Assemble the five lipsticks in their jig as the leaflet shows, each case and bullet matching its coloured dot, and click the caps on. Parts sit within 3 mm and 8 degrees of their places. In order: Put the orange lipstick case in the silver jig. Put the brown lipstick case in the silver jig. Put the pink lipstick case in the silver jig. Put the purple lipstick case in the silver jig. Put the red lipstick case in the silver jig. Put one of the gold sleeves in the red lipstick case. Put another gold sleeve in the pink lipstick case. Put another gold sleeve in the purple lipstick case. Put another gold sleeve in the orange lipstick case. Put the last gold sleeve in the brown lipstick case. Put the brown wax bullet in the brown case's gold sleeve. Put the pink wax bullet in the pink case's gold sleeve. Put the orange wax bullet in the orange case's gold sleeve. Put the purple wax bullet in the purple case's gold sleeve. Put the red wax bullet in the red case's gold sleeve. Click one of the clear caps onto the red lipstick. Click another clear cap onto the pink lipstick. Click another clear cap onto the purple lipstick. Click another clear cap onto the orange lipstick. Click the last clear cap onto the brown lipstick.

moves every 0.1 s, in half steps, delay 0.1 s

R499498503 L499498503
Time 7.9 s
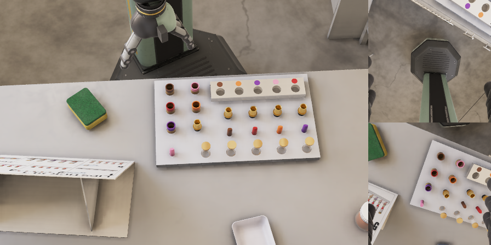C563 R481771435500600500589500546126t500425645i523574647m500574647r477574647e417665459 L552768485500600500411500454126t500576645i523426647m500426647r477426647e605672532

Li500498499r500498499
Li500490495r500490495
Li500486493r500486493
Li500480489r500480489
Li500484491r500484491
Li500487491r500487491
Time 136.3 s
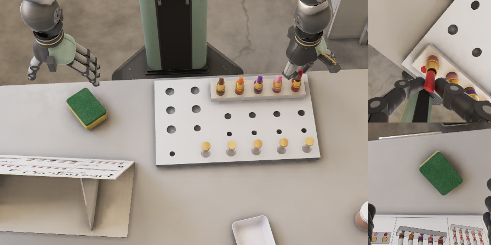C563 R427794434500600500600500503126t500425645i523574647m500574647r477574647e379688483 L567810444504600504422506438008t500514644i523415642m500488646r477414641e615714488

L498500501
hold
L498502501
L499504503
L499506503
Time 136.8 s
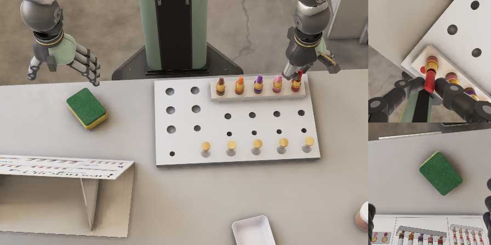C563 R427794434500600500600500503126t500425645i523574647m500574647r477574647e379688483 L567811444504600504422506438008t500514644i523416642m500488646r477414641e615714488

L498506501
L498506501
L499508503e497498495
L499512503e498502494
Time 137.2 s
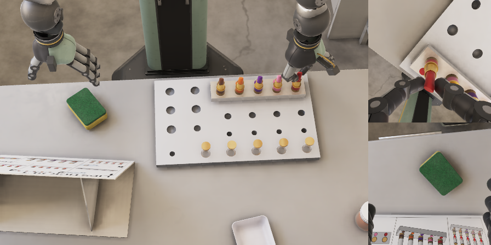C563 R427794434500600500600500503126t500425645i523574647m500574647r477574647e379688483 L567813444504600504422506438008t500514644i523416642m500488646r477414641e614714487

L499512503e498504494
L499510503e500504496
L499508503e500502496
hold
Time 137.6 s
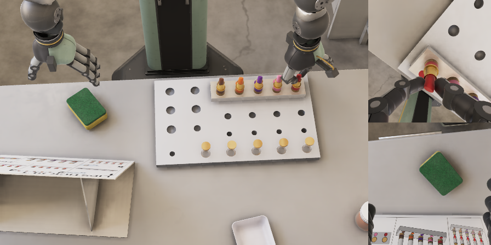C563 R427794434500600500600500502126t500425645i523574647m500574647r477574647e379688483 L567815444504600504422505438008t500514644i523416642m500488646r477414641e614715486

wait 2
Lt500498499m500503499
L499498503t500501500m500501500
Lm500499500
L499496503t500501500
L500492500t500501500m500499500
L500484500t500501500m500499500
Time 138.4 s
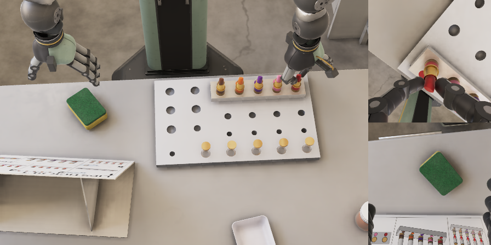C563 R427794434500600500600500502126t500425645i523574647m500574647r477574647e379688483 L567815444504600504422506438011t500515645i523416642m500487646r477414641e614715486

L498472494500498500500t500505500i500499499m500495500r500499499
L499462484t500508500i500491494m500491500r500491495
L503462463500496500500t500510500i500487491m500490500r500487492
L505470445500494500500i500487491r500487491
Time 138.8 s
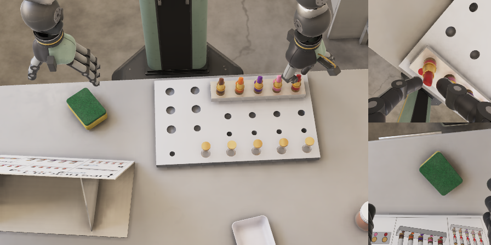C563 R427794434500600500600500503126t500425645i523574647m500574647r477574647e379688483 L567809441504600504423506437021t500520645i523412640m500481646r477409638e613712486

L510484425500492500500i500490493r500492493e467488462
L511498413500490500500i500493495m500498500e457492451
L511510408498490501500r500496496e453500444
L507516410497492499500t500501500i500498498r500496496
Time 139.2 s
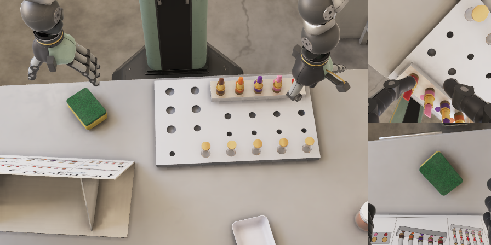C563 R427794434500600500600500502126t500425645i523574647m500574647r477574647e379688483 L569807424504600504427506432033t500526645i523399630m500475647r477402633e604710477

L508524422497492499500r500496496
L507530436499492498500
L507532451i500497498
L505532466497496499500
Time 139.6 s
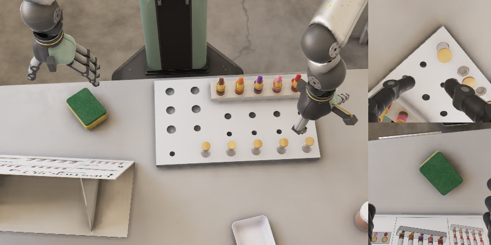C563 R427794434500600500600500503126t500425645i523574647m500574647r477574647e379688483 L570813407504600505431506428034t500526645i523400631m500475647r477403634e595714467

L503528482i500498498
L501522494r500496497
L501512502
hold
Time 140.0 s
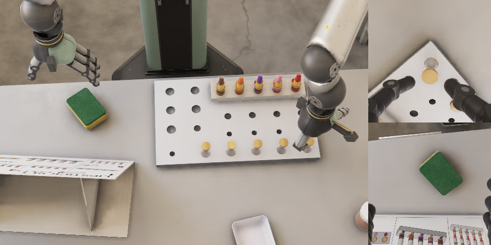C563 R427794434500600500600500503126t500425645i523574647m500574647r477574647e379688483 L571819403504600504432505427034t500527645i523397629m500475647r477402633e594718464

Lr500496496
hold
L498500501t500499500m500502500
L499512503t500495500m500505500
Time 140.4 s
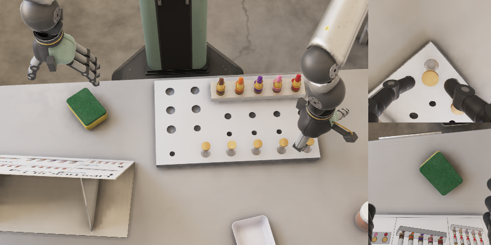C563 R427794434500600500600500502126t500425645i523574647m500574647r477574647e379688483 L571819403504600504432505427033t500527645i523397629m500475647r477401633e594718464

L501524502500498500500e502530492
L501526502m500505500
L501518502t500495500m500505500
L499508503t500495500
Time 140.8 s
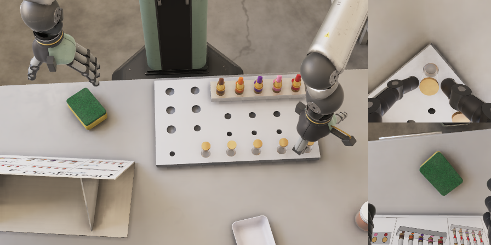C563 R427794434500600500600500503126t500425645i523574647m500574647r477574647e379688483 L571824403504600504433505426024t500522645i523397629m500480647r477402633e595722464

Lt500498500i500501501m500503499
L499498503t500495499i500506505m500508498r500499499
L499496503m500508497r500502501
L498486501i500506505r500503502
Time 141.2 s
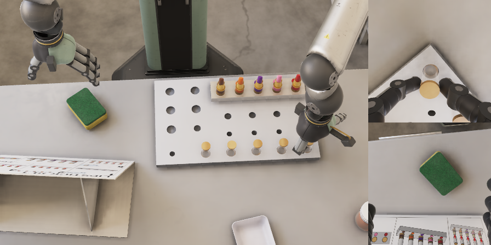C563 R427794434500600500600500503126t500425645i523574647m500574647r477574647e379688483 L571824403504600504433505426018t500519645i523401632m500484646r477403634e595722463

L499474503t500495498i500506505r500503502
L498458515i500506505m500506498
L495448534i500507505r500499499
L493442556i500504502e525462536
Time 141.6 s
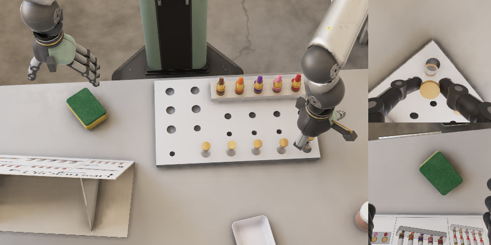C563 R427794434500600500600500503126t500425645i523574647m500574647r477574647e379688483 L570816406504600503433505426017t500519644i523407637m500484646r477411640e598718467

L495440574i500501500e534462547
L493442587t500496499i500502501e540472553
L491450591i500505503e540478555
L491460591
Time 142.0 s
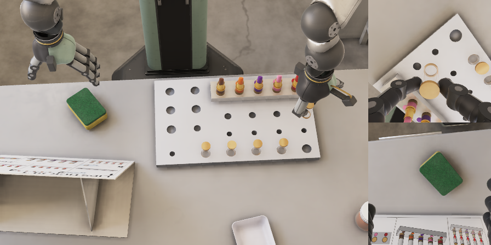C563 R427794434500600500600500502126t500425645i523574647m500574647r477574647e379688483 L569805423504600503433505426017t500519645i523411639m500484646r477412640e607711479

L489468585e530486547
L490476575e523488540
L493486564e517494532
L495498548
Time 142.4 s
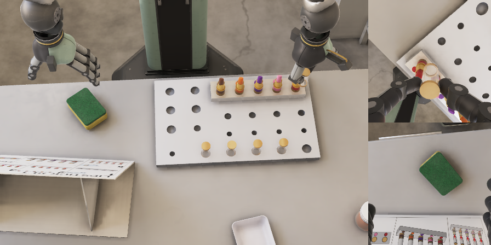C563 R427794434500600500600500502126t500425645i523574647m500574647r477574647e379688483 L567799439504600503433505426017t500519645i523415642m500484646r477412640e613709489

L496504531
L496504517
L497504507
hold
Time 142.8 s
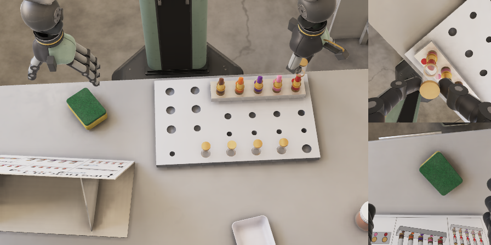C563 R427794434500600500600500502126t500425645i523574647m500574647r477574647e379688483 L567801444504600504433505426017t500519645i523415642m500484646r477412640e615710491

hold
L499498503
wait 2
L499502503
L499508503
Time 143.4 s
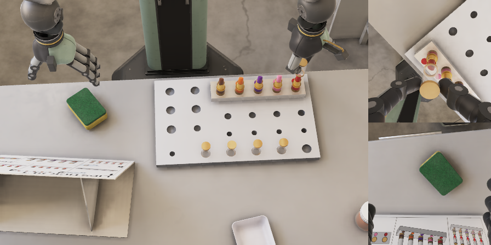C563 R427794434500600500600500503126t500425645i523574647m500574647r477574647e379688483 L567801444504600504433505426017t500519645i523415642m500484646r477412640e615710491

L498516501
L498520501
L499522503
L500518504
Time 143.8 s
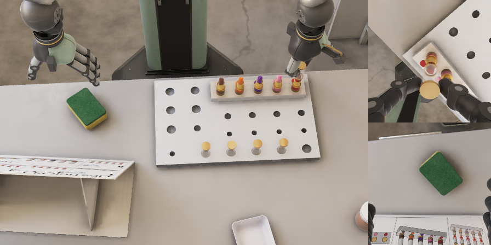C563 R427794434500600500600500502126t500425645i523574647m500574647r477574647e379688483 L567805443504600504433505426017t500519645i523415642m500484646r477412640e615712489

L499512506
L498508504
L498508501
L498508501
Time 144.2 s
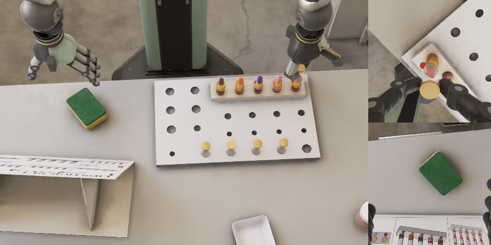C563 R427794434500600500600500503126t500425645i523574647m500574647r477574647e379688483 L567808444504600504433505426017t500519645i523415642m500484646r477412640e615713489

L499510503
L501514502
L499516503
L499514503
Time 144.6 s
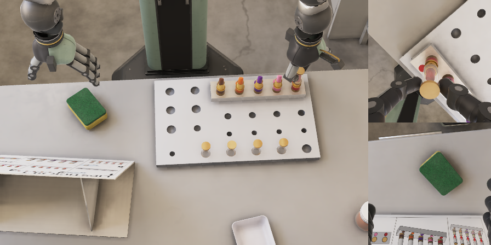C563 R427794434500600500600500502126t500425645i523574647m500574647r477574647e379688483 L567811444504600504433505426017t500519645i523415642m500484646r477412640e615715488

L499510503
L499508503
L499508503
L499506503
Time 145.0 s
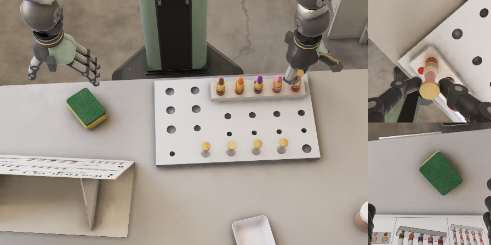C563 R427794434500600500600500502126t500425645i523574647m500574647r477574647e379688483 L567813444504600504433505426017t500519645i523415642m500484646r477412640e615716487

hold
hold
L501498502
L501494502
L502492503
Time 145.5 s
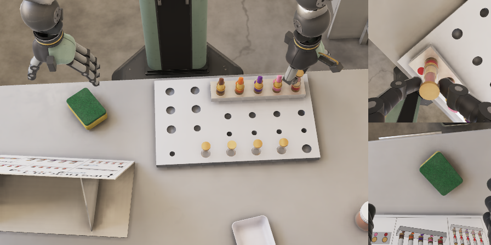C563 R427794434500600500600500503126t500425645i523574647m500574647r477574647e379688483 L567813444504600504433505426017t500519644i523415642m500484646r477412640e615716487

L502490503
hold
hold
hold
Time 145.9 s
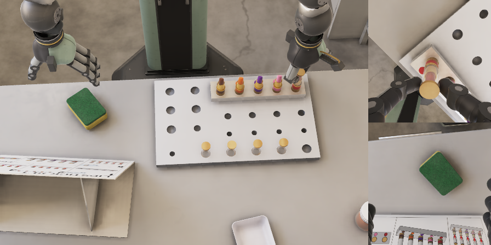C563 R427794434500600500600500503126t500425645i523574647m500574647r477574647e379688483 L567812444504600504433505426017t500519645i523415642m500484646r477412640e615715488

L498502501t500496499m500504499r500497498
L498506501t500499500m500502500r500499499
Lt500501500m500499500r500499500
L499498503
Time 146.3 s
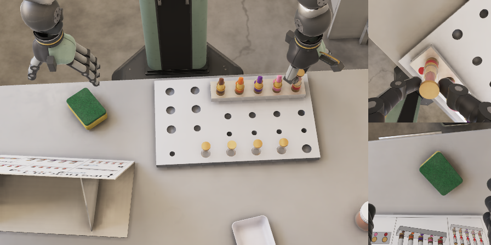C563 R427794434500600500600500502126t500425645i523574647m500574647r477574647e379688483 L567813444504600504433505426018t500519645i523415642m500483647r477413641e615716487

L499490503t500501500
L498480501t500502500m500499500e497486502
L497466499t500504500m500497500r500501501e495482503
L496452498t500506500i500494497m500494500r500496497e494476506
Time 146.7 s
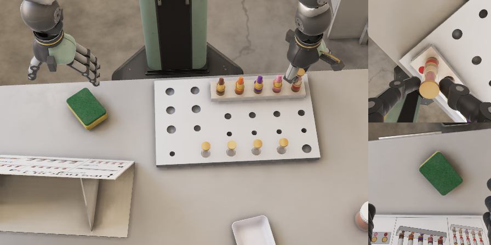C563 R427794434500600500600500503126t500425645i523574647m500574647r477574647e379688483 L567810444504600504433505426021t500521645i523415642m500482646r477412640e615714488

L497436492i500489493m500494500r500491493e490470506
L495424482i500488492r500489491e479454504
L490424466i500490492r500490492e464444492
L487434449t500501500i500492493r500493494e455448477
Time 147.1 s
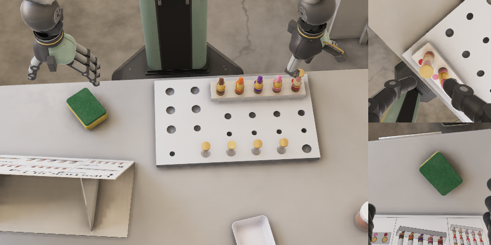C563 R427794434500600500600500502126t500425645i523574647m500574647r477574647e379688483 L566796440504600503433505426032t500526645i523405636m500476647r477404634e611704490

L483460432i500496497e449468456
L479488421i500496496r500497498e445484443
L475518414e440500431
L475540414500502500500e440516427
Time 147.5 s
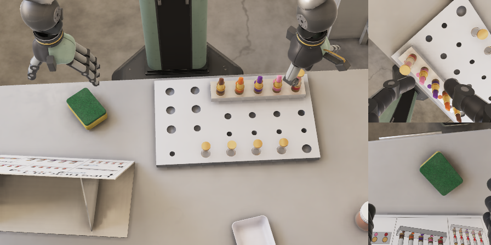C563 R427794434500600500600500502126t500425645i523574647m500574647r477574647e379688483 L562789425504600504433506426033t500526645i523400631m500475647r477398629e599700479

L477558422e445530431
L481566432e455544436
L485572446
L489572460
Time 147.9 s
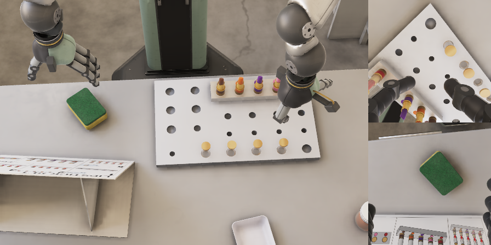C563 R427794434500600500600500503126t500425645i523574647m500574647r477574647e379688483 L557802408504600505432506427033t500526645i523398629m500475647r477397629e588708465

L492566476
L497554488
L500540496
L500528500
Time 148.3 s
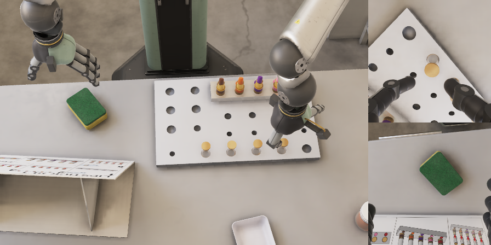C563 R427794434500600500600500503126t500425645i523574647m500574647r477574647e379688483 L555816403504600505432506427033t500526645i523397629m500475647r477397629e586715460

L499514503
L499502503
hold
hold
L499512503t500496500m500503500
